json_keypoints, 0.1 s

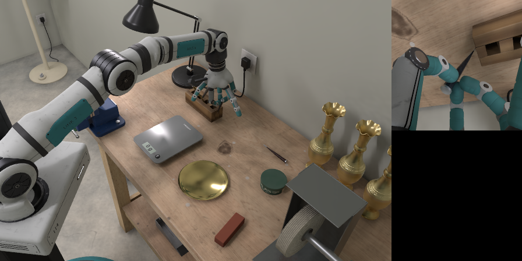R 542 570 110, 12 -7 -99, 50 86 0, 7, tips 0 -11 132, 101 -33 138, 7 9 132, -7 10 133, -101 -33 138. Camera 574 -495 986, -8 72 -69, 99 11 0
{"arm": {"points": [527.5, 578.5, 228.9, 535.4, 558.2, 110.2, 549.1, 581.6, 110.2], "thumb": [0.0, -10.7, 132.3], "index": [101.5, -32.9, 137.9], "middle": [6.8, 9.0, 132.0], "ring": [-7.4, 10.4, 133.0], "little": [-101.3, -32.8, 138.0]}}

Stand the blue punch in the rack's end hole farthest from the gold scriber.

{"arm": {"points": [527.7, 577.9, 236.9, 533.3, 560.5, 117.7, 545.7, 581.6, 117.7], "thumb": [0.0, -9.1, 131.2], "index": [102.3, -33.1, 137.6], "middle": [6.8, 9.4, 131.8], "ring": [-6.3, 7.7, 130.9], "little": [-101.3, -32.9, 137.9]}}
